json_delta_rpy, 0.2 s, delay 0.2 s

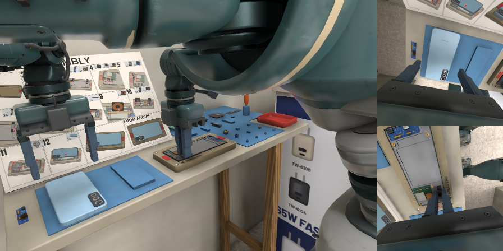R 331 91 28, 0 0 -100, -100 -1 0, 11. L 362 341 74, 0 0 -100, 1 -100 0, 92. Base. Camera -116 395 271, 77 -56 -31, -60 -80 -6

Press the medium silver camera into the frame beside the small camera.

{"right": {"position": {"x": -0.1, "y": 0.9, "z": -2.0}, "grip": 0.08}}
